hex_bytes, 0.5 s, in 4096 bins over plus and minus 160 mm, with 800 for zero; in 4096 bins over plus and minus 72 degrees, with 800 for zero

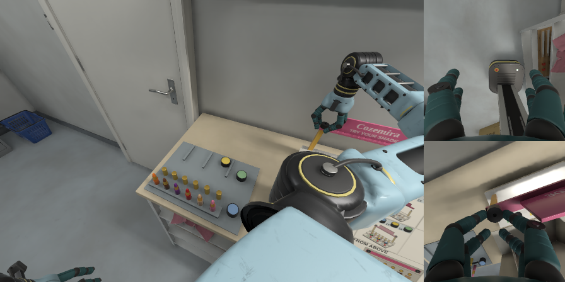R 417 401 487, 0 100 0, 71 0 -70, 22, tips 19 -19 132, 19 20 132, -19 15 131, -19 -15 131. L -352 557 13, 0 100 0, 64 0 77, 112, tips 19 66 131, 19 -66 131, -19 -66 131, -19 66 131. Base. Head -50 45. Camera 618, 0 70 71, 100 0 0

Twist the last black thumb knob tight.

84976180B7F87FACD8F6E7FD99B7218005DA6748005ED6B6800A046B4800800800800800800000800800800800800800800800800800800800800800800800800
